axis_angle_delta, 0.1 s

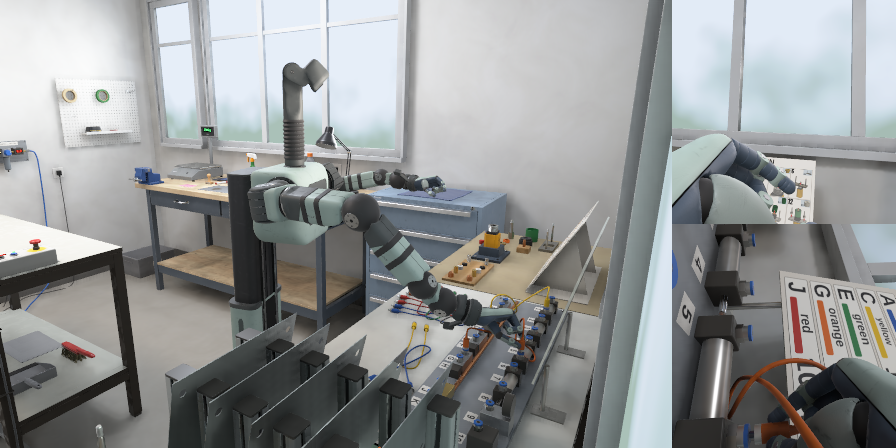R 730 -231 80, 67 -27 -69, 68 60 42, 0, tips 4 33 102, 14 50 105, 6 38 52, -8 36 47. L 446 382 320, 55 -72 -42, -82 -36 -45, 16, tips 13 -19 105, 13 -60 106, 5 -36 62, -8 -34 56. Base. Camera 671 -1313 632, -33 91 -25, 94 34 -1

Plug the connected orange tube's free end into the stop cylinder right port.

right position: -0.3 -0.6 -1.3; rotation: -0.72 0.66 -0.21 0.2; thumb: 1.1 2.3 -1.2; index: 0.5 -2.6 -1.4; middle: 0.0 0.0 0.0; ring: 0.0 -0.1 0.1
left position: 0.1 0.0 0.0; rotation: 0.90 0.42 0.11 0.1; gripper: 1.6; thumb: 0.0 0.0 0.0; index: 0.0 0.0 0.0; middle: 0.0 0.0 0.0; ring: 0.0 0.0 -0.1
base: 0.0 0.0 0.0
